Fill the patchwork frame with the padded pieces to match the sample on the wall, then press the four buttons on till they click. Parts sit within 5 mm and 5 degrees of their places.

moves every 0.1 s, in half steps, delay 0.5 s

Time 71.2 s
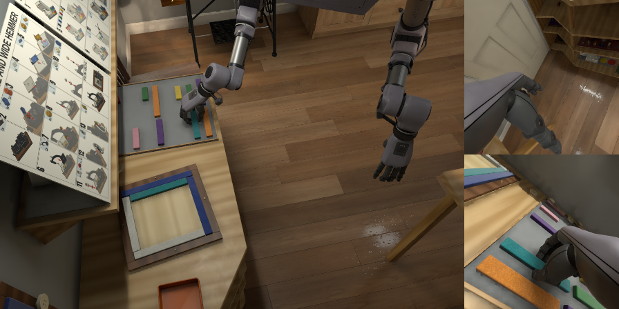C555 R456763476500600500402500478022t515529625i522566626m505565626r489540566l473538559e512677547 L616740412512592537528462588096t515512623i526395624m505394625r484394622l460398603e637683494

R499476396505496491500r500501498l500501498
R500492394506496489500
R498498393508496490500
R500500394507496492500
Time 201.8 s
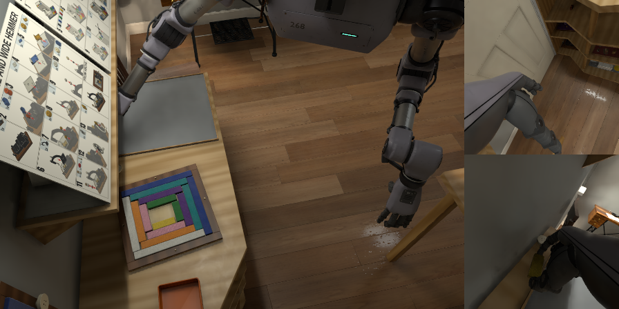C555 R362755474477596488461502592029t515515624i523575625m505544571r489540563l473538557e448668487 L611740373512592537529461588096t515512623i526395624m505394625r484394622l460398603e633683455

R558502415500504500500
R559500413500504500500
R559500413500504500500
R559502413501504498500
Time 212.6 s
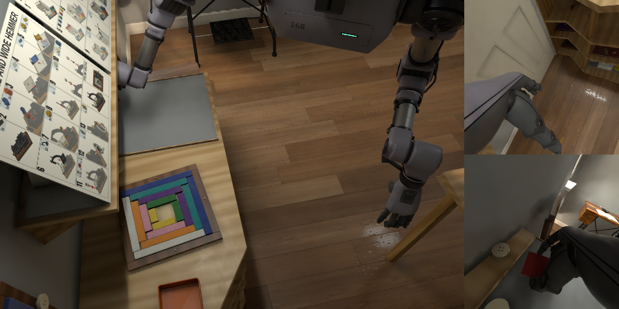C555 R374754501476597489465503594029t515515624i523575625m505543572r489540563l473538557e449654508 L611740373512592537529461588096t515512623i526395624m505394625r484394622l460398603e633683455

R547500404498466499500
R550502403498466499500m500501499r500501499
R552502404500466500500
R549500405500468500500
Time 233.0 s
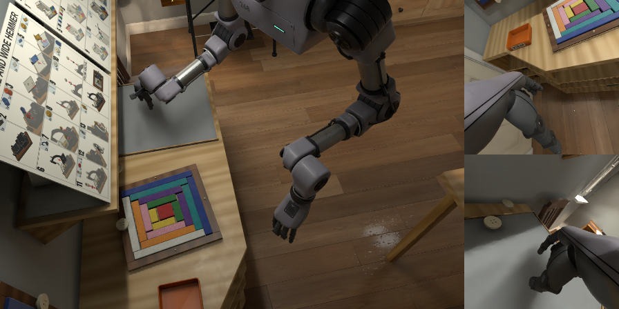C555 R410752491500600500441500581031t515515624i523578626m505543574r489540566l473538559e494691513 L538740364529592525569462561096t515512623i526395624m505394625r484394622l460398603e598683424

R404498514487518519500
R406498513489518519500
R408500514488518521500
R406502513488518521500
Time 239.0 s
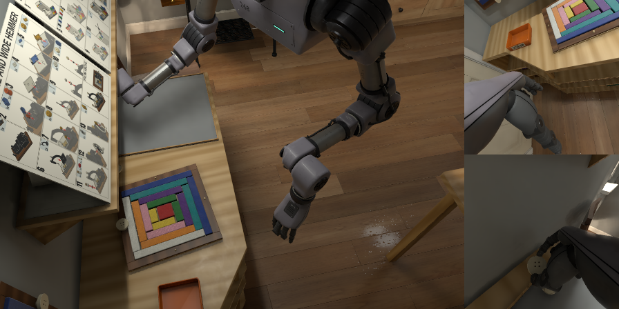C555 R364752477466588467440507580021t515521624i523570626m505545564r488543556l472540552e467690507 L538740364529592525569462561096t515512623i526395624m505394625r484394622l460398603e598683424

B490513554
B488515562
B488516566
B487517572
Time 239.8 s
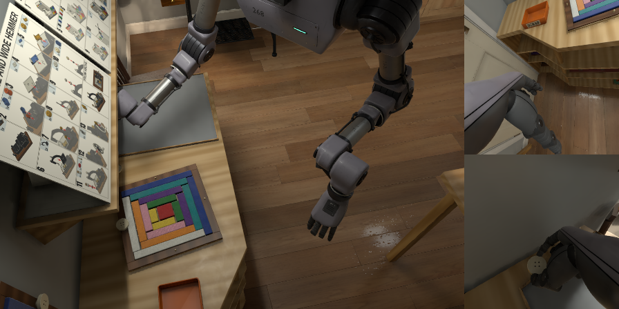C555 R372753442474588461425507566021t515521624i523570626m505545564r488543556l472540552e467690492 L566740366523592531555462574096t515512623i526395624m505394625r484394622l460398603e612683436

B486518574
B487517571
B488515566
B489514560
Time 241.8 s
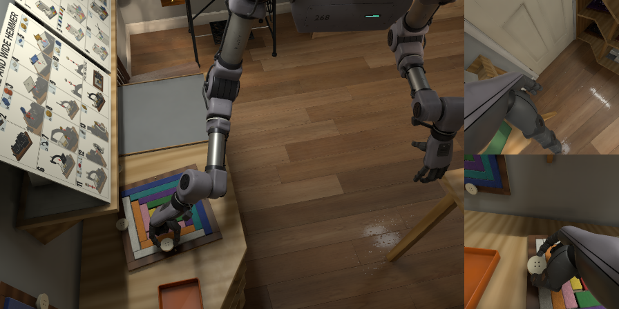C555 R445752348504588453400507505021t515521624i523570626m505545564r488543556l472540552e488690447 L644740410499592538497462592096t515512623i526395624m505394625r484394622l460398603e636683494

R500512500
R500512500
R500510500
R499508502
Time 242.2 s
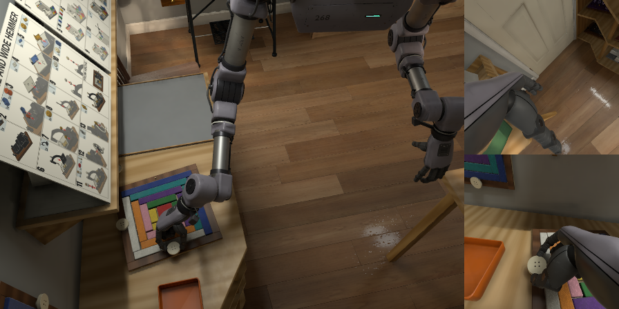C555 R450757347505588454400507503021t515521624i523570626m505545564r488543556l472540552e491691445 L644740410499592538497462592096t515512623i526395624m505394625r484394622l460398603e635683494

hold
hold
hold
R501498503
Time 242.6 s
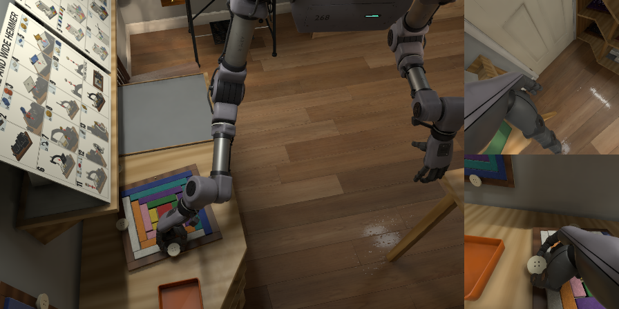C555 R450759346505588453400507503021t515521624i522570626m505545564r488543556l472540552e492691444 L644740410499592538497462592096t515512623i526395624m505394625r484394622l460398603e636683494

R501490503
R501484503
R500480500
R498482499
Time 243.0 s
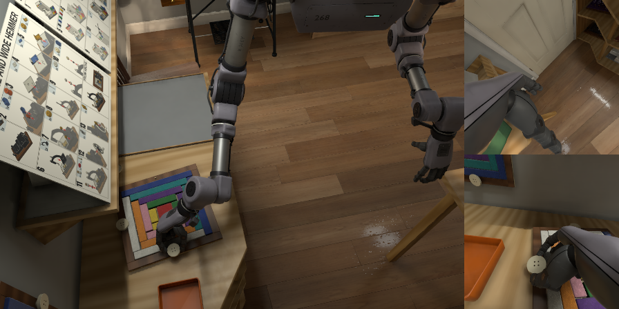C555 R450759346505588453400507503021t516521624i523570626m505545564r488543556l472540552e492691443 L644740410499592538497462592096t515512623i526395624m505394625r484394622l460398603e636683494

R498488499
R500494500
hold
R500498500
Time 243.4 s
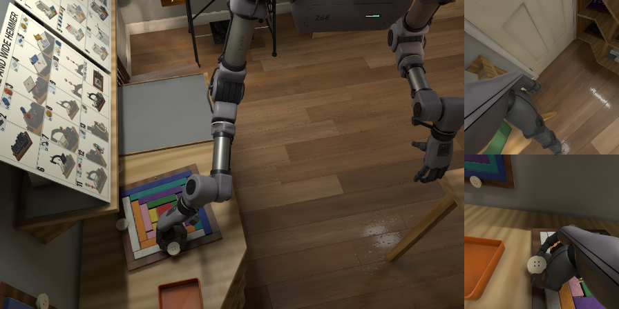C555 R450757347505588454400507503021t515521624i523570626m505545564r488543556l472540552e492691445 L644740410499592538497462592096t515512623i526395624m505394625r484394622l460398603e636683494

hold
hold
hold
R493500502493498502500
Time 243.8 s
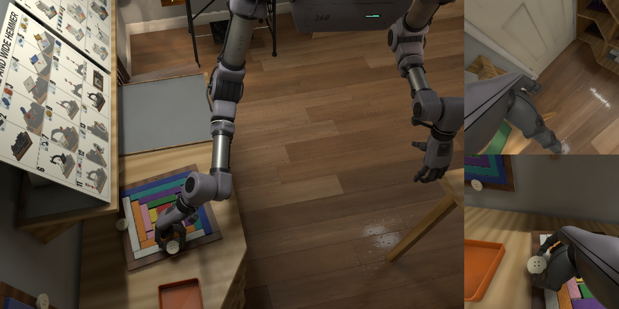C555 R450755347505588454400507503021t515521624i523570626m505545564r488543556l472540552e491691445 L644740410499592538497462592096t515512623i526395624m505394625r484394622l460398603e636683494

R485500505486496503500
R482502508484496503500
R485500507487498502500
R490500503491500501500
R497502503496500501500
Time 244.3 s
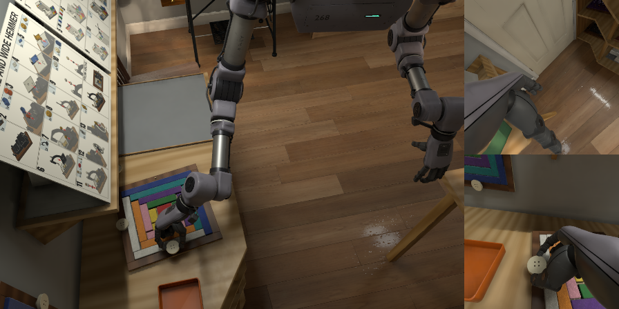C555 R450754347505588454400507503021t515521624i523570626m505545564r488543556l472540552e491691446 L644740410499592538497462592096t515512623i526395624m505394625r484394622l460398603e636683494

hold
hold
R499498497
hold
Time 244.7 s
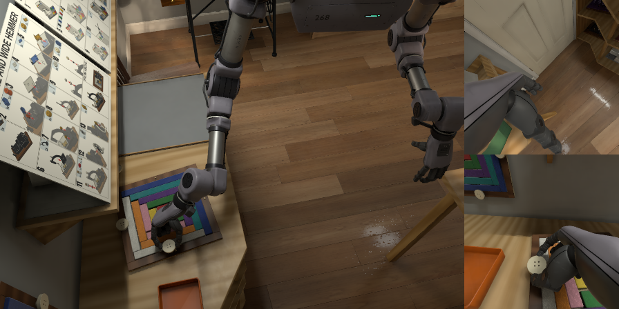C555 R446754348505583445400506500021t515521624i523570626m505545564r488543556l472540552e488690450 L644740410499592539497461592096t515512623i526395624m505394625r484394622l460398603e636683494

R500500500
hold
hold
R499500502
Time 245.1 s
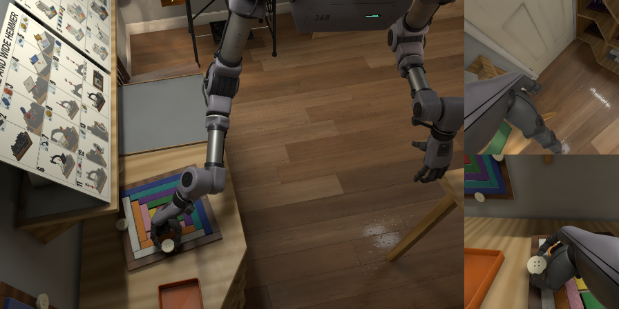C555 R446754348505582443400505500021t515521624i523570626m505545564r488543556l472540552e488690451 L644740410499592538497462592096t515512623i526395624m505394625r484394622l460398603e636683494

hold
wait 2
R519508505
R537516509499500502500
R531518509
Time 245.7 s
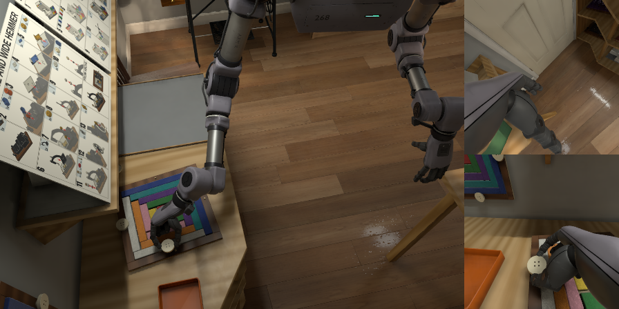C555 R446754348505582443400505500021t515521624i523570626m505545564r488543556l472540552e487690451 L644740410499592538497462592096t515512623i526395624m505394625r484394622l460398603e636683494

R509516503
R498512499
R500510500
R502508501
R500508500
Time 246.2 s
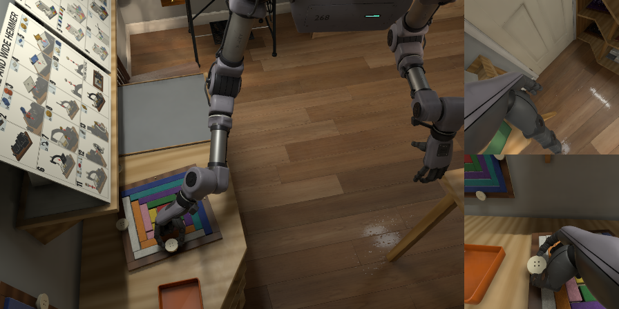C555 R450756349504582443400505500021t515521624i523570626m505545564r488543556l472540552e490691452 L644740410499592538497461592096t515512623i526395624m505394625r484394622l460398603e635683494

hold
R500506500
hold
hold
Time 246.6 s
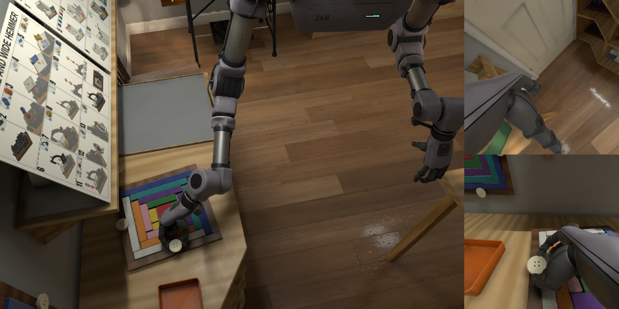C555 R451759349504582443400505500021t515521624i523570626m505545564r488543556l472540552e492691451 L644740410499592538497462592096t515512623i526395624m505394625r484394622l460398603e636683494

R500498500
R500492500
R500486500
R500480500
R500482500
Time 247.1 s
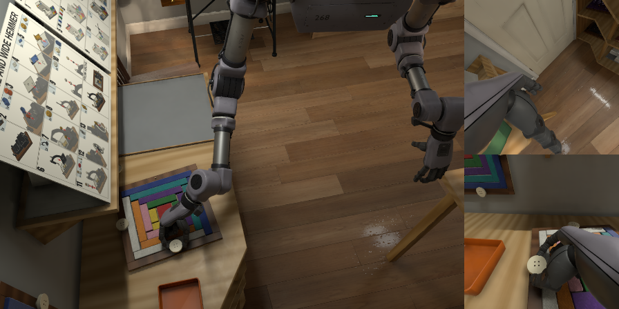C555 R451759349504582443400505500021t515521624i522569625m505545564r488543556l472540552e492691451 L644740410499592538497462592096t515512623i526395624m505394625r484394622l460398603e636683494

R500488500
R499494502
R500496500
hold
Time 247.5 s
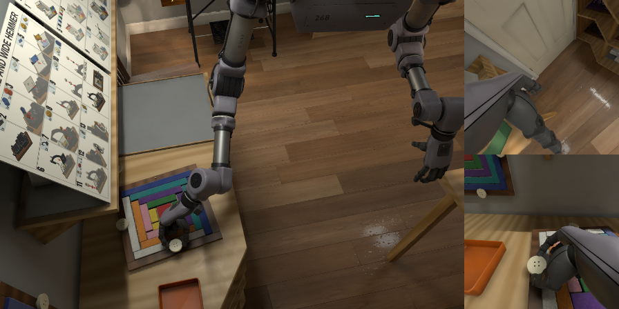C555 R451757349504582443400505500021t515521624i523570626m505545564r488543556l472540552e491691452 L644740410499592538497462592096t515512623i526395624m505394625r484394622l460398603e636683494

hold
hold
R484500496
R469498493
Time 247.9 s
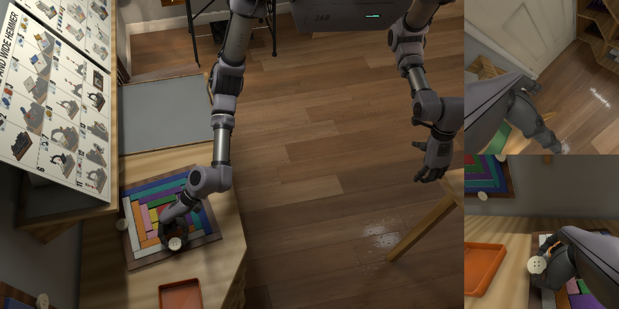C555 R451755350504582443400505500021t515521624i523570626m505545564r488543556l472540552e491691453 L644740410499592538497462592096t515512623i526395624m505394625r484394622l460398603e636683494

R466496494
R474498497
R484500496
hold
R496500499
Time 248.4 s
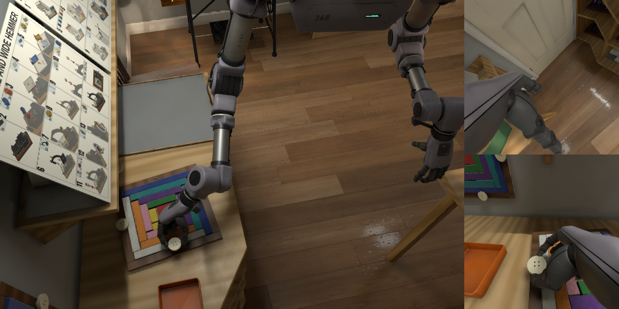C555 R450755349504582443400505500021t515521624i523570626m505545564r488543556l472540552e490691452 L644740410499592538497461592096t515512623i526395624m505394625r484394622l460398603e636683494

hold
hold
hold
R528508499
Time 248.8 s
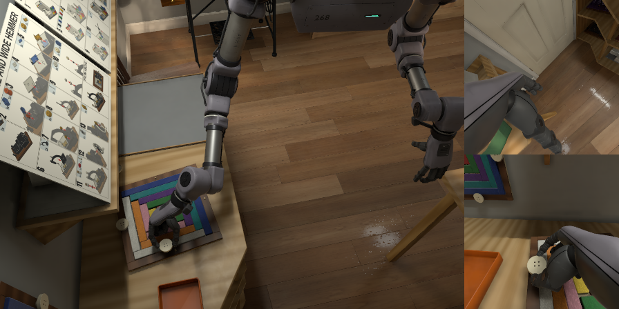C555 R444754348504582443400505500021t515521624i523570626m505545564r488543556l472540552e486690450 L644740410499592538497462592096t515512623i526395624m505394625r484394622l460398603e636683494

R549514499502500501500
R539518499
R511514500
R499512502
R500510500
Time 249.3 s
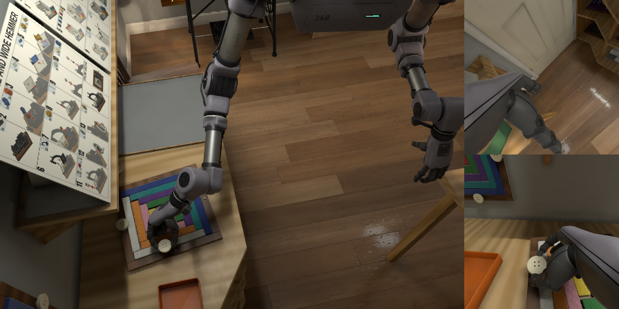C555 R443754348504582443400505500021t515521624i523570626m505545564r488543556l472540552e486690450 L644740410499592538497462592096t515512623i526395624m505394625r484394622l460398603e636683494

R500510500
R500506500
R500504500
hold
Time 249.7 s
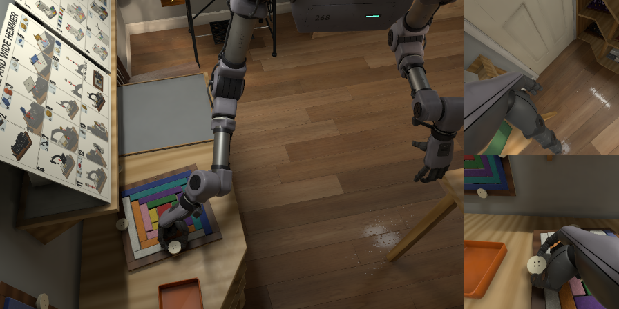C555 R450758348504583444400504500021t515521624i523570626m505545564r488543556l472540552e491691449 L644740410499592538497462592096t515512623i526395624m505394625r484394622l460398603e636683494

hold
hold
hold
hold
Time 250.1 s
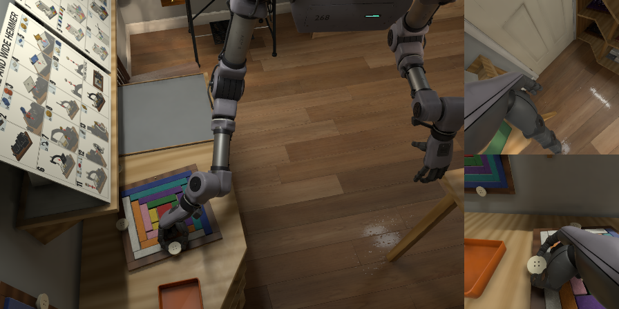C555 R450760348504583444400504500021t515521624i523570626m505545564r488543556l472540552e492691449 L644740410499592538497462592096t515512623i526395624m505394625r484394622l460398603e636683494

hold
hold
hold
Rt501507499i499494499
Rt501502500i500498500
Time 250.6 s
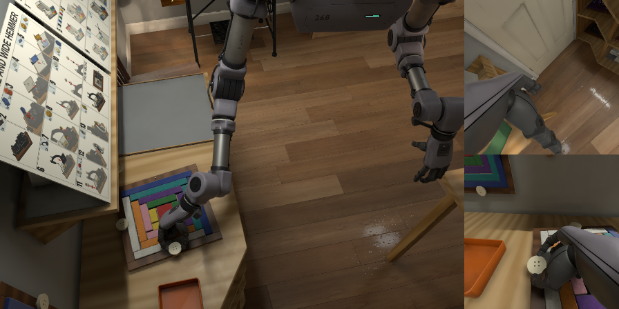C555 R450760348504583444400504500021t515521624i523570626m505545564r488543556l472540552e492691449 L644740410499592538497462592096t515512623i526395624m505394625r484394622l460398603e636683494

Rt500499500i500501500
hold
Rt500499500
Rt500499500i500501500
Rt500497500i500503500
Rt500495500i501506500m500499503r500499503l500499502
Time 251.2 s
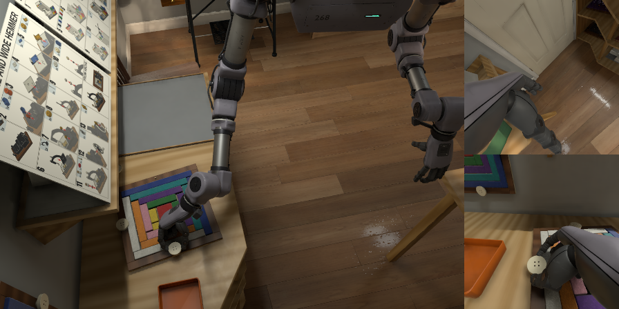C555 R450760348504583444400504500022t515520625i523571626m505545564r488543556l472540552e492691449 L644740410499592538497462592096t515512623i526395624m505394625r484394622l460398603e636683494

Rt500496500m500500506r500499505l500499504
Rt500498500m500499507r500499505l501498505
Rm500500506r500499505l500499505
Rm500500505r500499505l500499504
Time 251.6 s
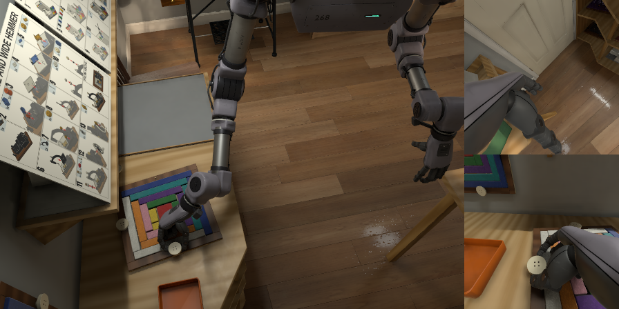C555 R450760348504583444400504500024t515519625i523572626m505545564r488543556l472540552e492691449 L644740410499592538497462592096t515512623i526395624m505394625r484394622l460398603e636683494

R500498500m500500503
R500488500
R500478500
R503478497511500500500
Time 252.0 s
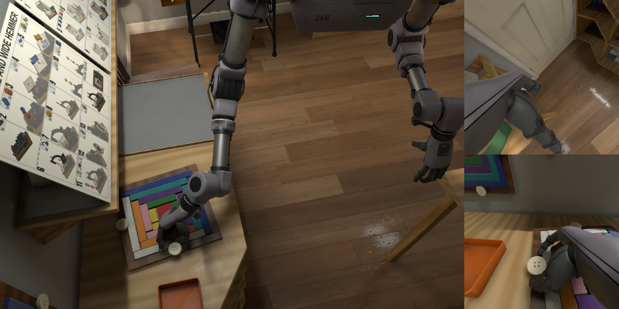C555 R450760348504583444400504500031t515515625i523578626m505544570r488541561l473538556e492691449 L644740410499592538497462592096t515512623i526395624m505394625r484394622l460398603e636683494

R510486497522500499500
R512492496526498499500
R514492497527498497500
R514492497527498497500
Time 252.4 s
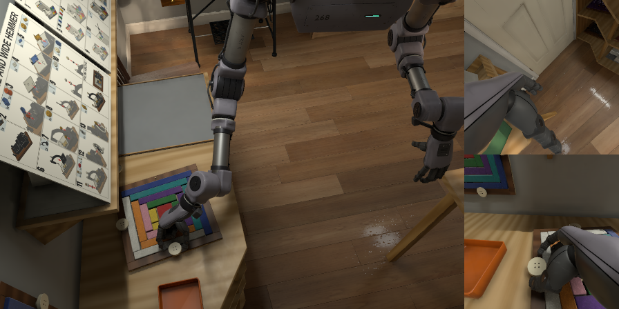C555 R450758348504583444400504500031t515515625i523578626m505543574r489540566l473537559e492691449 L644740410499592538497462592096t515512623i526395624m505394625r484394622l460398603e636683494

R512492496527498497500
R511496498527498497500
R511498498527498497500
R512500496528498499500
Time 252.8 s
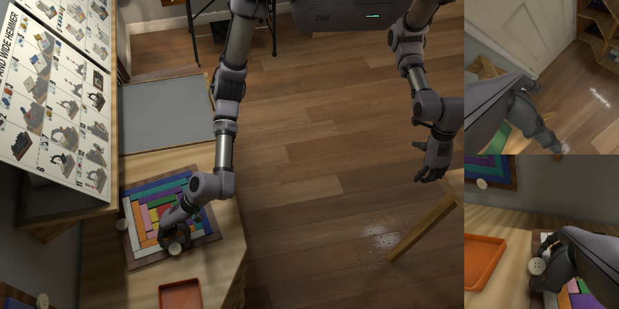C555 R452755348505590457400505500031t515515625i523578626m505543574r489540566l473537559e492691447 L644740410499592538497462592096t515512623i526395624m505394625r484394622l460398603e636683494

R512500496526498499500
R512500496527498497500
R511502498524498498500
R508510496515500499500
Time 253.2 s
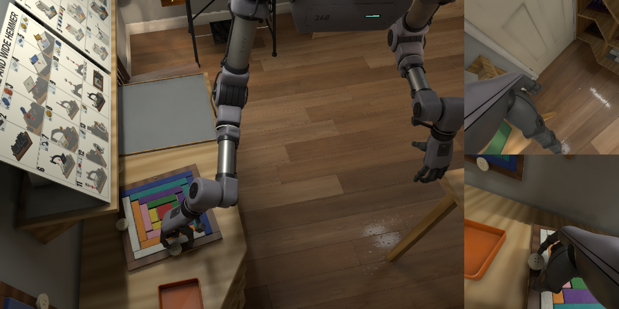C555 R455754348508597476400508499031t515515625i523578626m505543574r489540566l473537559e494691440 L644740410499592538497462592096t515512623i526395624m505394625r484394622l460398603e636683494

R502520501
R497518501
R499516502
R503516503
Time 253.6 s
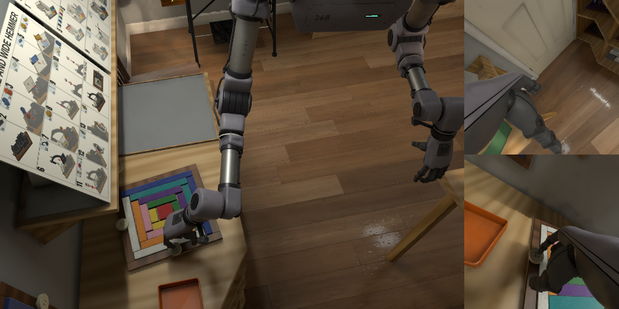C555 R458755348509599496400509500031t515515625i523578626m505543574r489540566l473537559e497689430 L644740410499592538497462592096t515512623i526395624m505394625r484394622l460398603e635683494

R506512502i500505501
R508492503i500506501
R508472503i500507501
R499474502i500502500
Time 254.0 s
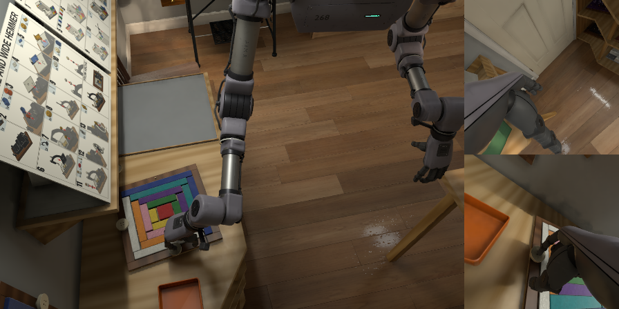C555 R458757348509600500400509500029t515515625i523574625m505543574r489540566l473537559e498688426 L643740410499592538497462592096t515512623i526395624m505394625r484394622l460398603e636683494

Ri500499500
Ri500498500
hold
hold
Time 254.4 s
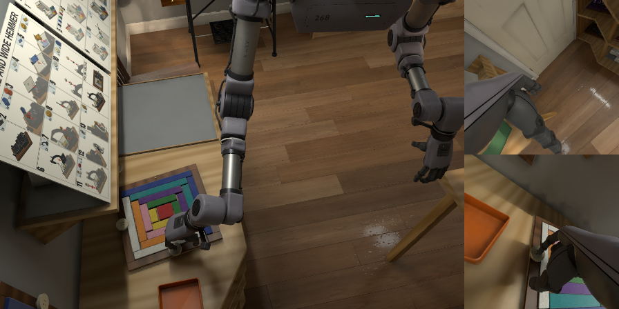C555 R459755348509600500400509500031t515515625i523578626m505543574r489540566l473537559e498688426 L644740410499592538497461592096t515512623i526395624m505394625r484394622l460398603e635683494

Rt500498501i500504501m500500505
Rt500489501i501513501m500505523
Rt500480500i502518501m500528544
Rt500478498i502522498m500552543
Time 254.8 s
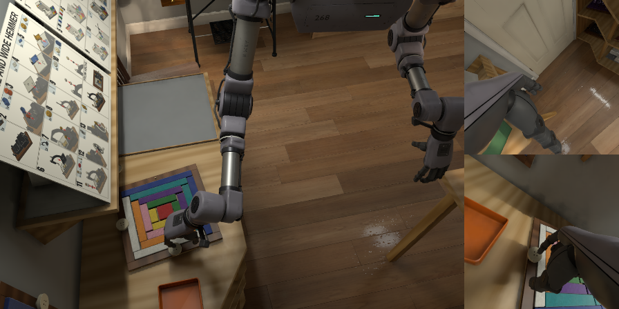C555 R458753348510600500400510500031t515515625i523578626m505543574r489540566l473537559e498688427 L644740410499592538497462592096t515512623i526395624m505394625r484394622l460398603e636683494

Rt501484497m500555526
Rm500534506
Rt500497499m500516500
hold
hold
